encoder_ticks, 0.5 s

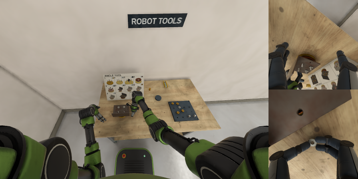R joints -22 24 61 28 -113 47, 499 1 7, 0 0 -100, 94 -35 0, 11, tips 0 -16 128, 12 13 130, -12 12 130. L joints 20 -13 119 5 -64 -165, 447 306 97, 13 -22 -97, 86 50 0, 126, tips 0 75 145, 12 -74 147, -12 -74 147. Torso joints 707. Base. Head 0 52. Camera 109 1 887, 62 0 -79, 0 -100 0
1797,2316,2743,2370,757,2584,11,0,-16,128,12,13,130,-12,12,130,2275,1899,3403,2107,1322,175,126,0,75,145,12,-74,147,-12,-74,147,707,0,0,2048,2049,2635

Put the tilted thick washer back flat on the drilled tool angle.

1806,2313,2748,2380,763,2605,7,0,-14,127,12,11,130,-12,11,129,2275,1899,3403,2107,1322,175,126,0,75,145,12,-74,147,-12,-74,147,707,0,0,2048,2048,2635
